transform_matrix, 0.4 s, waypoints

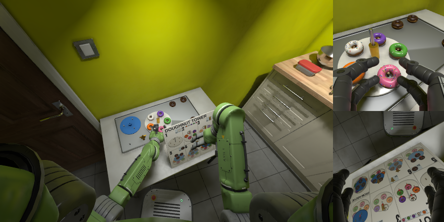R 348 -173 281, 0 0 -100, 0 100 0, 126, tips 18 -74 147, 18 74 147, -18 74 147, -18 -74 147. L 527 83 77, 85 -10 -52, -11 -99 1, 32, tips 19 24 147, 18 -24 146, -18 -23 146, -18 23 146. Base. Camera 104 6 884, 58 5 -81, 8 -100 0
right matrix: -1.000 0.000 -0.002 0.348 0.000 1.000 0.000 -0.173 0.002 0.000 -1.000 0.281; gripper: 0.126; thumb: 0.018 -0.074 0.147; index: 0.018 0.074 0.147; middle: -0.018 0.074 0.147; ring: -0.018 -0.074 0.147
left matrix: 0.521 -0.109 0.847 0.527 -0.052 -0.994 -0.096 0.083 0.852 0.006 -0.524 0.077; gripper: 0.032; thumb: 0.019 0.024 0.147; index: 0.018 -0.024 0.146; middle: -0.018 -0.023 0.146; ring: -0.018 0.023 0.146
base: 0.000 0.000 0.000

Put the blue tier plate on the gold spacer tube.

right matrix: -1.000 0.000 -0.001 0.348 0.000 1.000 -0.001 -0.172 0.001 -0.001 -1.000 0.281
left matrix: 0.522 -0.117 0.845 0.516 -0.056 -0.993 -0.103 0.082 0.851 0.006 -0.524 0.064; thumb: 0.019 0.025 0.146; middle: -0.018 -0.024 0.146; ring: -0.018 0.024 0.146
